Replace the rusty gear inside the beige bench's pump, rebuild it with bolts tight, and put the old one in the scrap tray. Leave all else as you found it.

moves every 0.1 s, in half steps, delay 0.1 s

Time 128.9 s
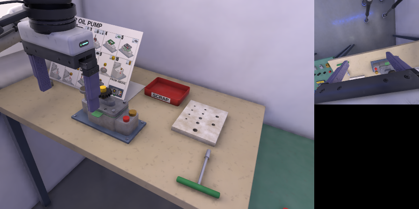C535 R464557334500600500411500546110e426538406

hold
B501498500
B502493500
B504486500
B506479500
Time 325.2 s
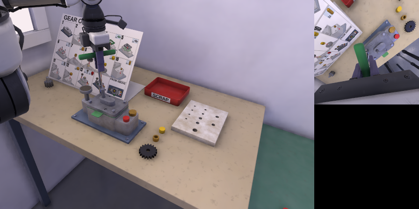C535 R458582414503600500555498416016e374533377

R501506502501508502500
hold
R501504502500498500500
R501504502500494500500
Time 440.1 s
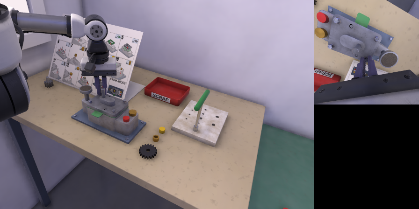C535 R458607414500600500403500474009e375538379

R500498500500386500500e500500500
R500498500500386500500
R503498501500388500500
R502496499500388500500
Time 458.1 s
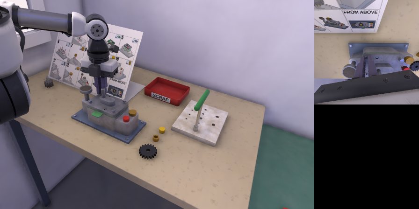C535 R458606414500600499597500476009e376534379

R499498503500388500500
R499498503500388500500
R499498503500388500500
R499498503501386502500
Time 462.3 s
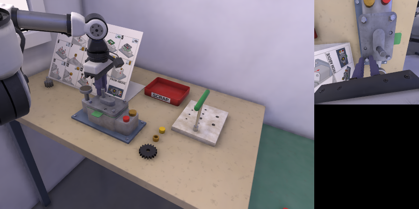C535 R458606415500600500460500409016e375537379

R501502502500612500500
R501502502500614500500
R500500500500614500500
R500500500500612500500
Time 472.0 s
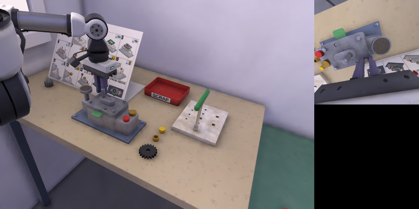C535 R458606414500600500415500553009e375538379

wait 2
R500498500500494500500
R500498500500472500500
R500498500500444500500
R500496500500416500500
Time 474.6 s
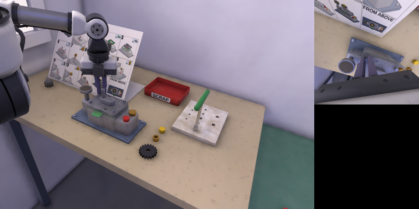C535 R458606414500600499598500521009e376532379

R501500502501386502500
R501500502500388500500
R498498501500392500500e498496497
R498500501500406500500
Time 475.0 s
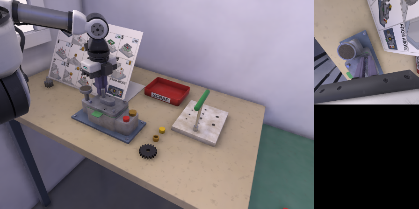C535 R458605414500600499553501585009e377530379

R498500501500428500500
R498500501500460500500
hold
hold
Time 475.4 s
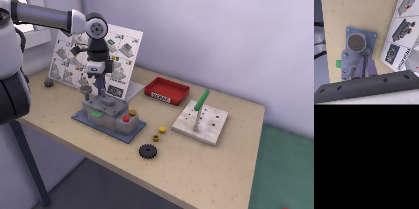C535 R458605414500600499504501600009e377529379

hold
hold
R498500501501502502510
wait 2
R498502501500500500500
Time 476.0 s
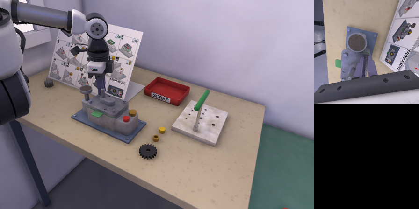C535 R458605414500600499504501600009e377529379

hold
hold
hold
hold
R500494500
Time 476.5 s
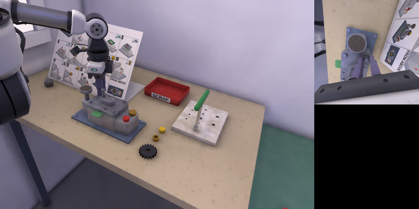C535 R458606414500600499503501600019e377529379

R500488500502500499500
R500480500
R500476500500506500500
R496478498501532502500
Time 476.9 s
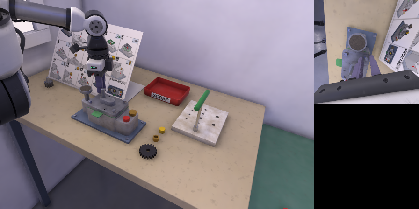C535 R458603414500600500504500600019e377528378

R492484495501564502500
R490490492500588500500
R490496492500600500500
R489498493500604500500e488520491
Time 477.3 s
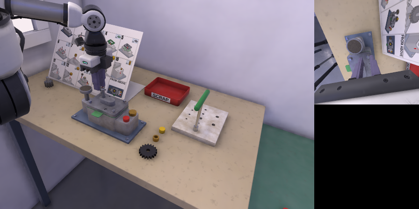C535 R456600413500600500548500587019e375527377

R489496493500606500500
R489496493500606500500
R489498493500606500500
R490498492500606500500
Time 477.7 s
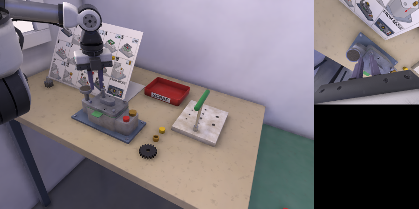C535 R454599412500600501595499531019e373530374

R490498492500606500500
R489498493500606500500
R488498491500606500500e488516489
R489498490500606500500
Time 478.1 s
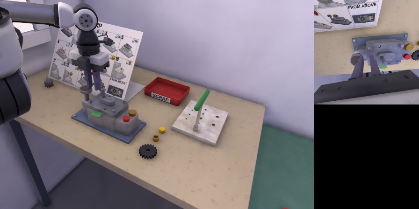C535 R452599410501600500591499459019e370532372

R494498490500604500500
R498500489500604500500
R502502487500606500500
R500504486501606502500
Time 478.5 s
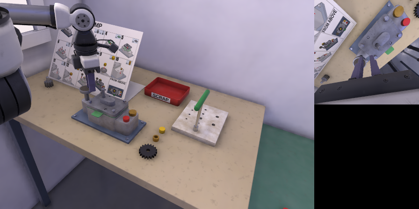C535 R451598408501600500539500408019e369534371

R500504486501606502500e496516498
R500504486500606500500
R502504487498606501500
R500504486498606501500
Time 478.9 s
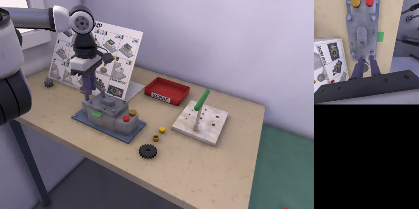C535 R451599405500600500466500406019e368537370

R500504486500606500500
R499504487500604500500
R499504487500602500500
R502508487500592500500
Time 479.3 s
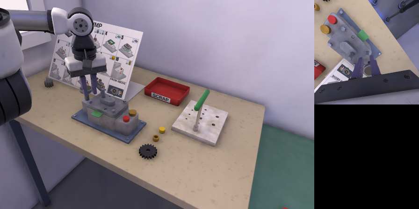C535 R451600403500600500412500453019e367538369

R501514490500574500500
R501520494500544500500
R501524497
R502520499e501514502
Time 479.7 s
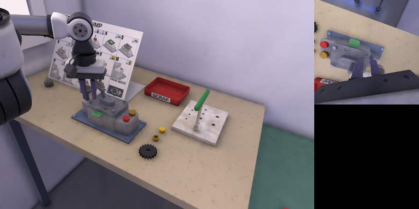C535 R451603401500600500400500496019e367540369

R501512497
R500506500
hold
R500504500
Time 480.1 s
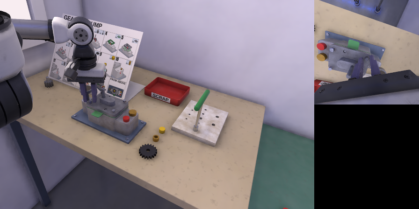C535 R451606401500600500400500496019e367542369

R501506502
R500506500
R500504500
hold
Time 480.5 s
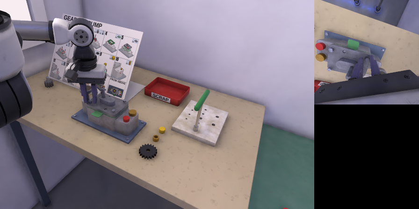C535 R451607401500600500400500495019e367543369

hold
hold
R500500500500500500481
hold
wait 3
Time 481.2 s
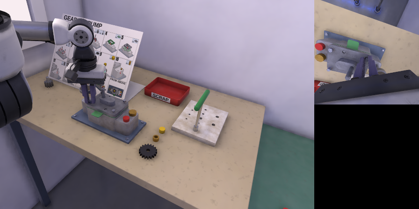C535 R451607401500600500400500495009e367543369

hold
R503500501500498500500
R500500500500492500500
R501500502500484500500
R503500501500478500500
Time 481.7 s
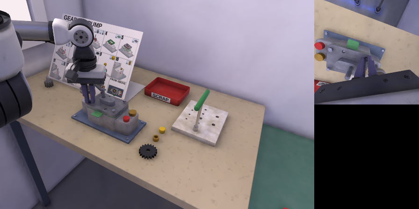C535 R451607401499600500400500492009e367543369

R503500501500474500500
R503500501500468500500
R503500501499466498500
R502500499499464498500
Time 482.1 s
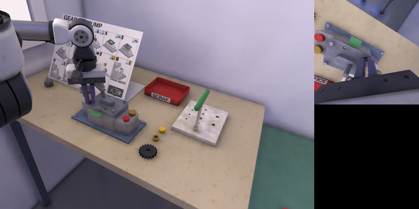C535 R451607401499600500404499473009e367542369

R502500499500464500500
R504500500500462500500
R504500500500468500500
hold
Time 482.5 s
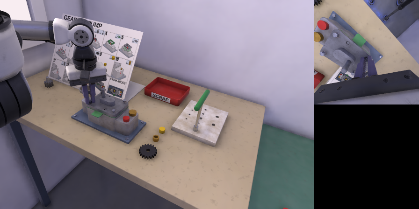C535 R451607401499600499413499450009e367542369

hold
hold
R503498501502474499507
R503498501502444499500
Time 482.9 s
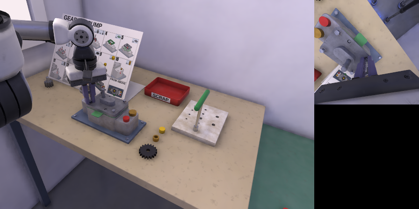C535 R451607401499600499416499445009e367542369

R503498501502416499500e500508500
R503498501501398497500
R503498501501388497500
R503498501500386500500
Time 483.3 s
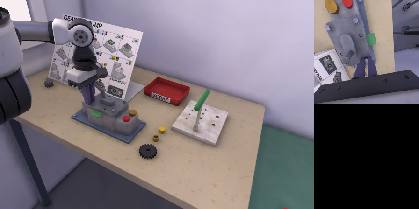C535 R451607401500600500463500407009e367543369

R503498501500386500500
R503498501502386499500
R503498501502386499500
R504498502502386499500
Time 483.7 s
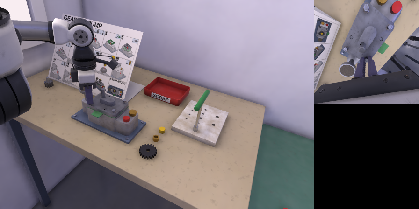C535 R451607401500600499531500405009e367543369

R502498503502386499500
R502498503502386499500
R502500503502386499500e499506498
R502500503502386499500
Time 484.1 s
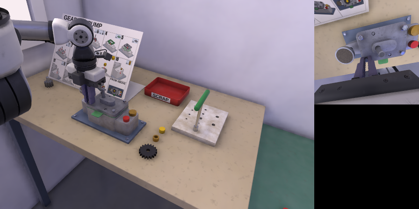C535 R451607400500600500593500464009e367542369

R502500503502386499500
R500500504500386500500e501504502
R499500503500386500500
R499500503502386499500
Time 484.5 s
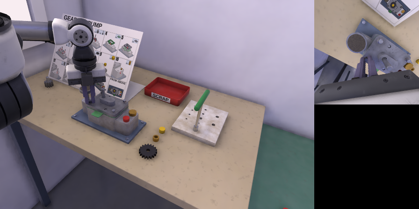C535 R451607400500600499591500542009e367543369

R499500503503386501500
R499498503501388502500
R499500503500404500500
R500500504500424500500
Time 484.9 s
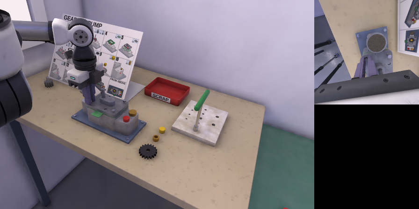C535 R451607400500600500535500594009e367543369

R500500504500456500500
hold
hold
hold
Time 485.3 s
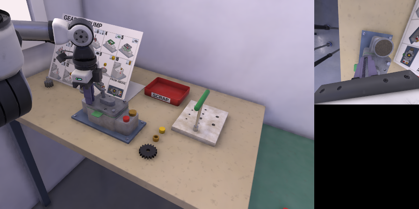C535 R451607400500600500510500600009e367543369

R500500500500500500500
hold
hold
hold
R500500500500500500515
R500500500500500500507
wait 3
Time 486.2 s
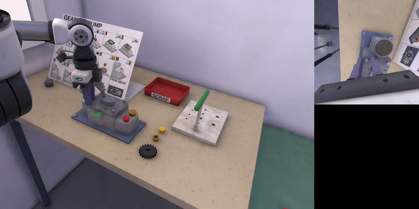C535 R451607400500600500509500600024e367543369

R501502502
R501502502502510499500
R501502502502534499500
R498500501500562500500
R498500501501588502500
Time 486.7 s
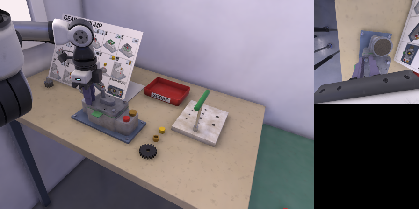C535 R451607401500600500514500599016e367543369

R500500500500604500500
R500500500500612500500
R500500500500614500500e500504500
R500500500500614500500
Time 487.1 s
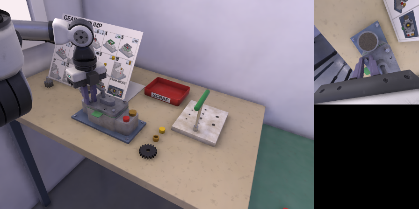C535 R451607401500600500577500564016e367542369

R500500500500612500500
R500500500500612500500
R501498497500612500500
R502498499500612500500e497504499
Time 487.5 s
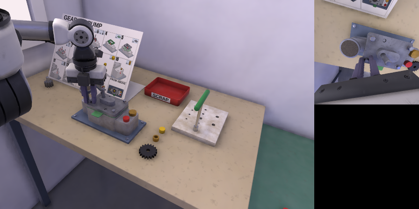C535 R451607401500600500599500490016e367542369

R500500500500612500500
R500500500500614500500
R500502500500614500500
R500500500500612500500e499500498
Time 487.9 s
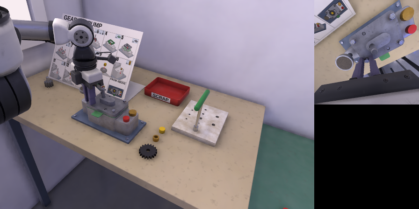C535 R451607401500600500563500422016e367542369

R498500501500612500500
R498500501500612500500
R498498501500612500500
R500502500498612501500
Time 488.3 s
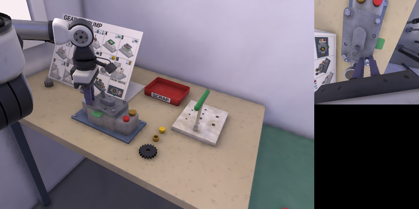C535 R451607401500600500488500401016e367541369

R500500500500614500500
R502500499500614500500
R502500499500612500500e501506502
R502500499500612500500
